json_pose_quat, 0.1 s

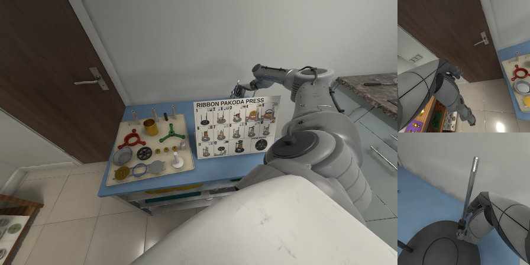R 605 -689 69, 6 43 -90, 99 -16 -1, 18, tips 15 26 134, 17 76 136, 7 47 78, -11 43 70. L 583 313 465, 0 0 -100, -100 0 0, 104, tips 9 10 133, 25 -112 135, 7 -113 135, -11 -113 131. Base. Head -35 50. Camera 118 -46 642, 52 -36 -77, -57 -82 0
{"right": {"position": [0.605, -0.689, 0.069], "rotation": [0.150, -0.743, -0.630, -0.167], "gripper": 0.018, "thumb": [0.015, 0.026, 0.134], "index": [0.017, 0.076, 0.136], "middle": [0.007, 0.047, 0.078], "ring": [-0.011, 0.043, 0.070]}, "left": {"position": [0.583, 0.313, 0.465], "rotation": [0.001, 0.707, -0.707, -0.001], "gripper": 0.104, "thumb": [0.009, 0.010, 0.133], "index": [0.025, -0.112, 0.135], "middle": [0.007, -0.113, 0.135], "ring": [-0.011, -0.113, 0.131]}, "base": [0.000, 0.000, 0.000], "head": [-0.611, 0.879]}

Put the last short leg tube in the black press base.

{"right": {"position": [0.605, -0.690, 0.084], "gripper": 0.019, "index": [0.017, 0.075, 0.136], "middle": [0.007, 0.046, 0.080], "ring": [-0.011, 0.044, 0.071]}, "left": {"rotation": [0.001, 0.707, -0.707, 0.000]}, "head": [-0.609, 0.879]}
